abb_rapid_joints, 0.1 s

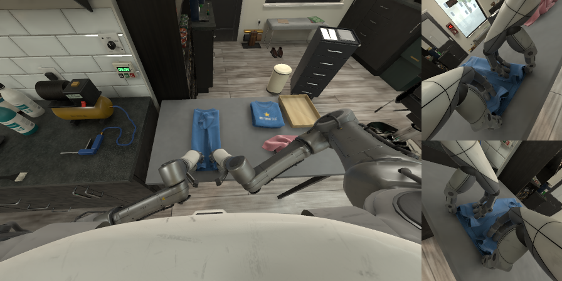R joints 55 41 -115 127 -11 -72 105, 403 -47 18, 7 4 -100, 89 45 8, 39, tips 14 20 134, 25 75 135, 7 74 135, -11 74 132. L joints 7 30 -63 127 -10 -71 46, 402 50 18, 7 -4 -100, -88 46 -8, 42, tips 13 -17 134, 25 -76 135, 6 -75 135, -11 -74 131. Torso joints 819. Base. Camera 121 -4 684, 54 -3 -84, -5 -100 0
T_ROB_R: MoveAbsJ [54.6,41.4,-114.5,126.8,-11.1,-72.1,105.1], vmax, fine, tool0;
T_ROB_R: g_MoveTo 38.6;
T_ROB_R: Set_thumb [13.5,19.7,134.0];
T_ROB_R: Set_index [25.0,74.9,135.4];
T_ROB_R: Set_middle [6.6,74.1,135.4];
T_ROB_R: Set_ring [-11.1,73.9,131.5];
T_ROB_L: MoveAbsJ [6.7,30.1,-62.8,126.8,-9.5,-71.2,45.8], vmax, fine, tool0;
T_ROB_L: g_MoveTo 42.1;
T_ROB_L: Set_thumb [13.1,-17.4,134.2];
T_ROB_L: Set_index [24.7,-76.2,135.2];
T_ROB_L: Set_middle [6.3,-75.1,134.9];
T_ROB_L: Set_ring [-11.2,-73.7,131.4];
Set_torso [819.3];
Set_base [0.0,0.0,0.0];

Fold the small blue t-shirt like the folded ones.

T_ROB_R: MoveAbsJ [54.5,41.4,-114.3,126.1,-11.3,-71.5,105.1], vmax, fine, tool0;
T_ROB_R: g_MoveTo 19.6;
T_ROB_R: Set_thumb [14.5,24.4,134.0];
T_ROB_R: Set_index [25.0,69.8,135.4];
T_ROB_R: Set_middle [6.6,69.1,135.4];
T_ROB_R: Set_ring [-11.1,68.3,131.5];
T_ROB_L: MoveAbsJ [6.7,30.1,-62.6,125.9,-9.8,-70.1,45.9], vmax, fine, tool0;
T_ROB_L: g_MoveTo 24.7;
T_ROB_L: Set_thumb [14.1,-23.4,134.1];
T_ROB_L: Set_index [24.7,-72.2,135.2];
T_ROB_L: Set_middle [6.3,-71.1,134.9];
T_ROB_L: Set_ring [-11.2,-68.7,131.4];
Set_base [0.2,0.0,0.0];
